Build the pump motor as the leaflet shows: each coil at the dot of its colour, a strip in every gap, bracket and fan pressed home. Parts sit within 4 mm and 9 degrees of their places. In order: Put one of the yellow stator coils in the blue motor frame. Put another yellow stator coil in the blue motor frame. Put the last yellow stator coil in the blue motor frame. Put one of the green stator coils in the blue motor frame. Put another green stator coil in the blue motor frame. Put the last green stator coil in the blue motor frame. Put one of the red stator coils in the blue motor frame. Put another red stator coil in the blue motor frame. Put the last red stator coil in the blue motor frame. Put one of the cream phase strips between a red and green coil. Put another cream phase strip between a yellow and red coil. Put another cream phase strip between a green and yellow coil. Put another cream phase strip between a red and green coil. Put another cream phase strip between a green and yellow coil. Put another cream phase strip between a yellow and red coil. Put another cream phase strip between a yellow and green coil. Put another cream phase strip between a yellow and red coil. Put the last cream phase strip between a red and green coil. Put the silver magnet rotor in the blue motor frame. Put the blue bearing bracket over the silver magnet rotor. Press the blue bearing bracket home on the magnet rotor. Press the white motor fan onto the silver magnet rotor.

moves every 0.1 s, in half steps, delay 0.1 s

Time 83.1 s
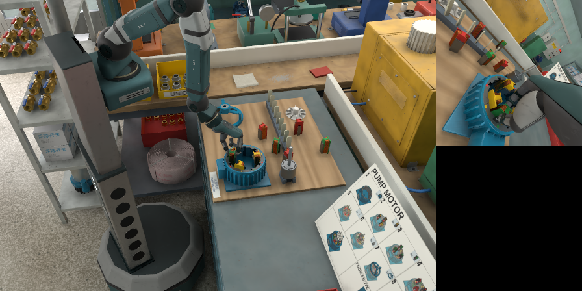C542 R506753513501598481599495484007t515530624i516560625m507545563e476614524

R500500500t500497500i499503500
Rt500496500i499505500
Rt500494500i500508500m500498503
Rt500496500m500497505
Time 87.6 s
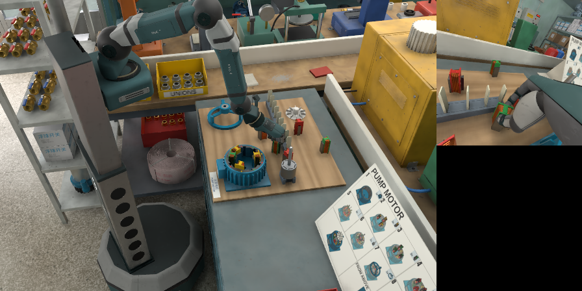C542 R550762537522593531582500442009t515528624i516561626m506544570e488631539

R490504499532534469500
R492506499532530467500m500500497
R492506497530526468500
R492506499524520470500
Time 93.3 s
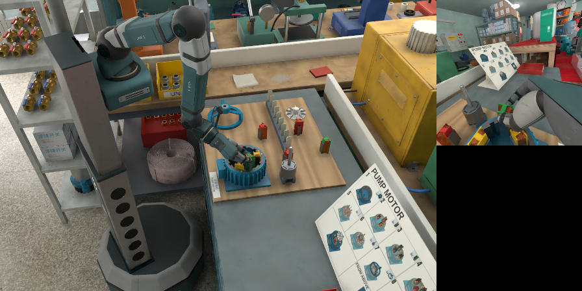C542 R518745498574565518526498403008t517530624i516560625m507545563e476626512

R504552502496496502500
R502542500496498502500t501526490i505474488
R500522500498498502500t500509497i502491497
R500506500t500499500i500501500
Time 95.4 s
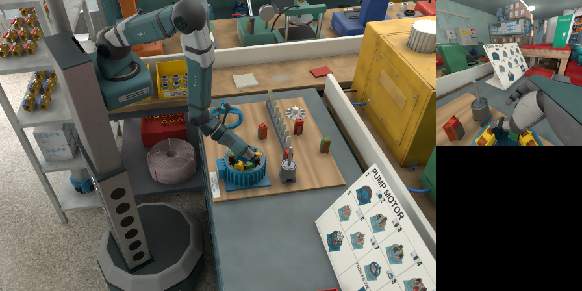C542 R527742501563575521541491409019t515523624i515571625m507543574e477622515

R613480553466450529500
R613488555466450529500
R613492555466450527500
R613494557466448525500
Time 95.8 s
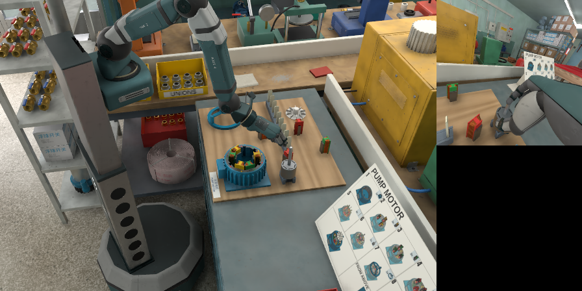C542 R549739512538591519573483434022t515521624i515572625m507543574e478615527

R613498557466448523500
R611500557466448523500
R613500559466448521500
R611504559467448519500
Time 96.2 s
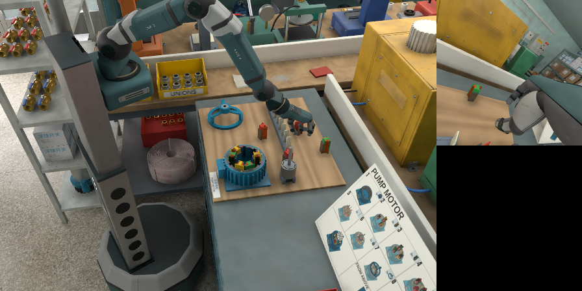C542 R573739523516599504595486471022t515521624i515572625m507543574e483620535

R609516558467448519500
R601528554469452516500
R580548544477462512500
R553562532484474505500
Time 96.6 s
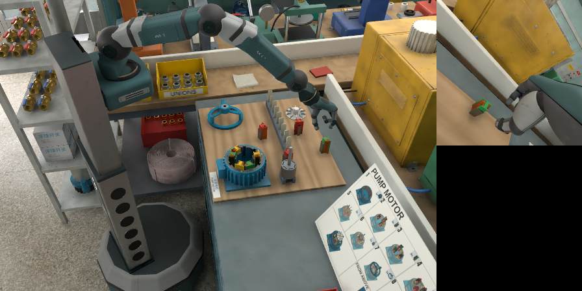C542 R594743534504599485600498509022t515521624i515572625m507543574e491638542

R525562516492486501500
R506554506
R500534502
hold
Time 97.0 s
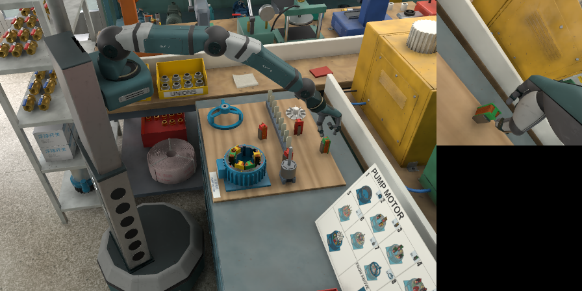C542 R599755537503598480598501518022t515521624i515572625m507543574e494657544

hold
hold
R498516502
R498530506
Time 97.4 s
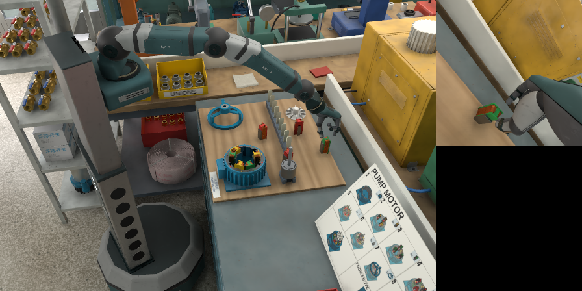C542 R599755537504598480598500518022t515521624i515572625m507543574e494658545

R498534506
R500528502t500506500i500495500
R498518500
Ri500495500
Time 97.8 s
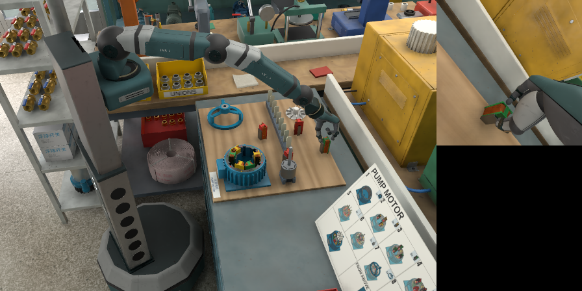C542 R599762538504598480598500518018t515524624i515570625m507543574e494664545

Rt500504500i500495500
Rt500504500i500495500
Rt500499500i500495500
Ri500495500
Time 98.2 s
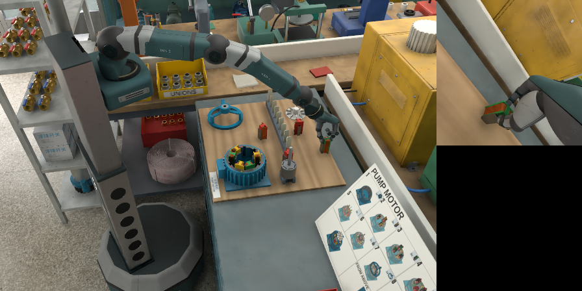C542 R599762538504598480598500518012t515528625i515565626m507543574e494665545

Ri501494500
Rt500501500i500498500
Rt500506499i500496498
Rt501510498i501493497m500500497
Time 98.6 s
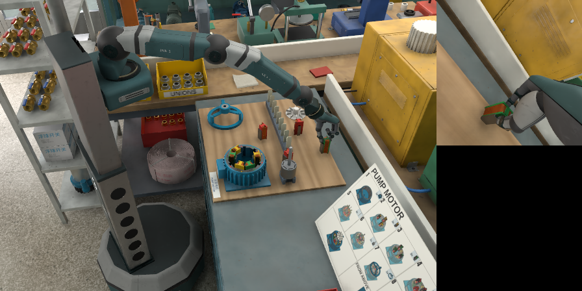C542 R599762538504598480598500518011t515526625i516561626m507543574e494665545

Rt501510498i502491497
R500500500498498500500m500500497
R498500502488486497500i501491497m500500497
R498500504477472494500m500500497
R496500504473466492500t500509498m500500497
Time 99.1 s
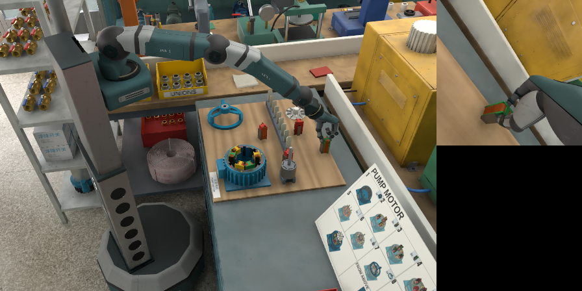C542 R599762538506597477597500523009t516528624i516560625m507544570e494664545

R496500504473468490500
R498500502483480493500m500500497
hold
hold
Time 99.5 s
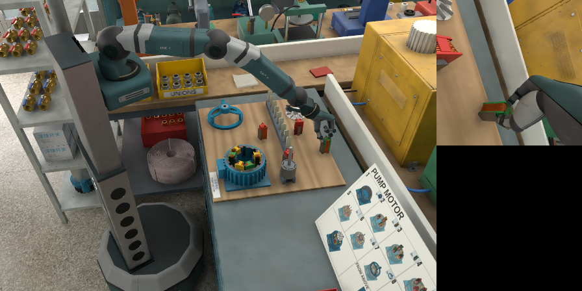C542 R599762538517591463591500543009t516528624i516560625m507544567e494661546

Rt500513496i502488496m500501498
R500496500t502524492i504478491
R500476502t503535485i506468483
R498452504
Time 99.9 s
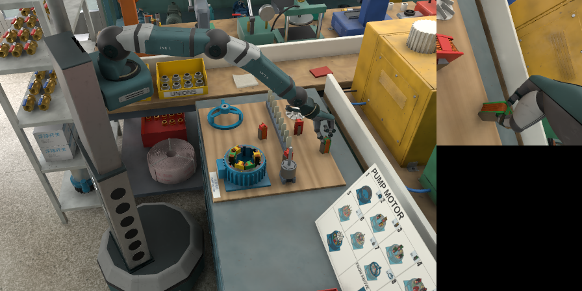C542 R599762538517591463590500543008t515529624i516560625m507545564e494661546

R483434519500498500500i506467483m500500499
R467424537500494500500
R452422558500492500500
R441428571500490502500
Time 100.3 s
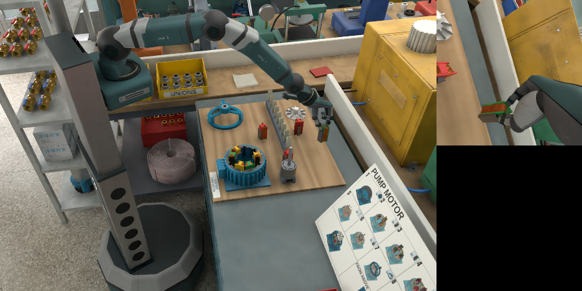C542 R594748544519591463589499545008t514530624i517560625m507545563e493645548

R434432577500488502500
R432436580500486502500
R430438582500486502500
R432438582500486502500t506534485i506467482
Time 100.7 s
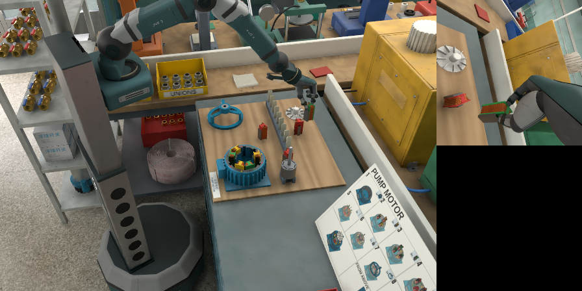C542 R581734560523591465584499553008t514530624i517560625m507545563e486623555

R432438582500484502500
R432438582500484502500
R436442577500486502500
R443448569500486502500
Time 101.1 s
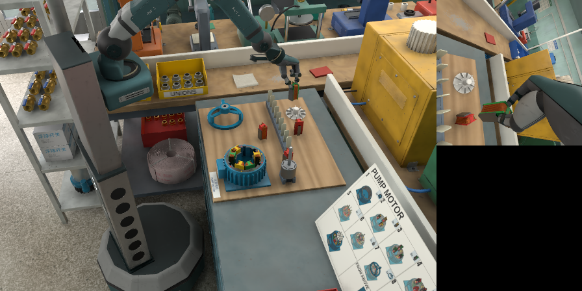C542 R566721577526591468578500563008t515529624i516559625m507545563e476608562

R456460554500488502500
R469472539500492502500
R484486521
hold
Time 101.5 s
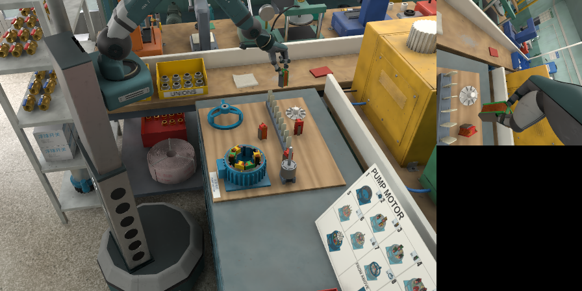C542 R558713587528591470573500568008t516529624i516560625m507545563e467599566

hold
hold
hold
hold
B498500498
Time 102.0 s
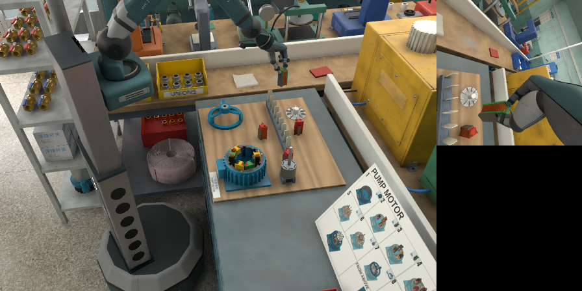C542 R558713587528591470573500568008t516529624i516560625m507545563e467599566

B491500491
B480500481
B469501470
R494494494 B459501460
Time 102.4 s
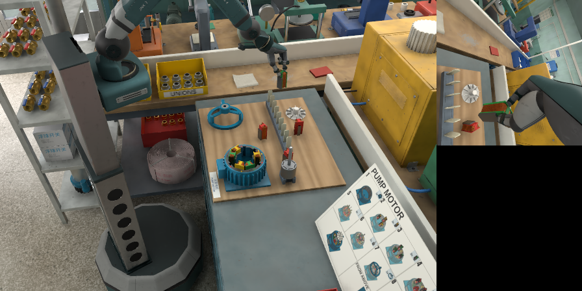C542 R556714582527591469575501566008t516529624i516560625m507545563e464599562

B451502453
R498498498 B444503447
B439503441
B435504439
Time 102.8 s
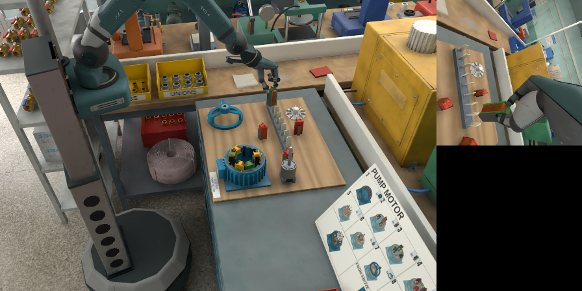C542 R542713550522591466583500556008t516529624i516560625m507545563e448599543

B433504436
B432504437
B433504438
B436504441
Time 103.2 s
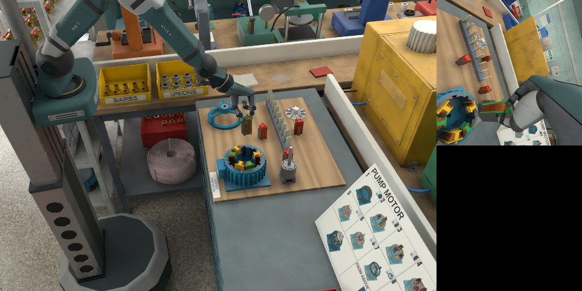C542 R518713514516591463591500541008t516529624i516560625m507545563e421599521

B440503445
B448503452
B455502458
B464502468
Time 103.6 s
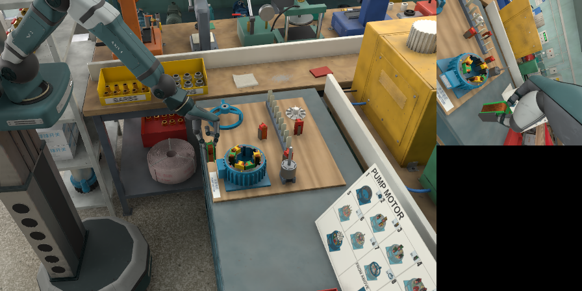C542 R484713478509591460597500523008t516529624i516559625m507545563e394599505

B474501477
R502498500 B485501487
R506500504 B495501494
B506501493
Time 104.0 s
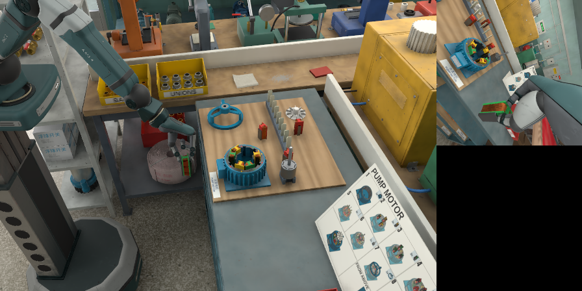C542 R468713466506591460599500515008t516529624i516559625m507545563e381599500

B517500485
R502502498 B527500474
R502502496 B536499465
B545499456
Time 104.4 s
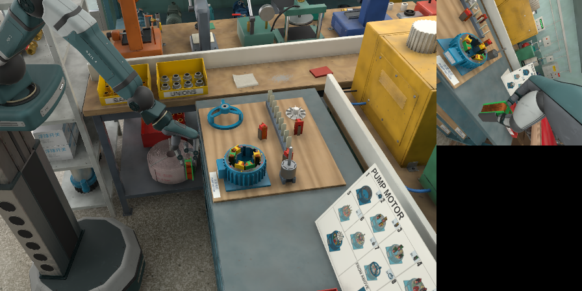C542 R471713462505591459599500513008t516529624i516559625m507545563e387599497

R502500498 B553498450
B559497445
Rt503534485i507467483 B563497442
B567496439
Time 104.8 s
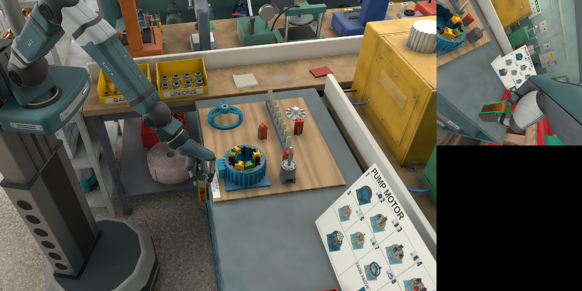C542 R484713436499591459600500498008t516529624i516559625m507545563e404599484

R498498498 B570496437
B570496437
B568496439
B565496441
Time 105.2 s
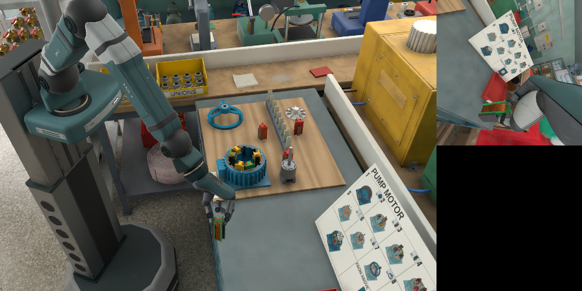C542 R495713402492591460598500480008t515530624i516560625m507545563e425599464

B560496447
B554497453
B547497460
R498496502 B538498467
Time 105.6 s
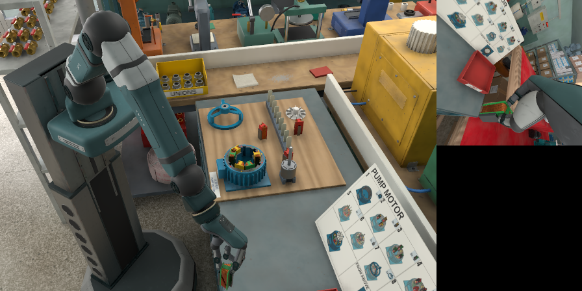C542 R499713373486591462594500465008t515530624i516560625m507545563e440599443

R498496502 B529498476
B519499485
R498496504 B509499494
hold
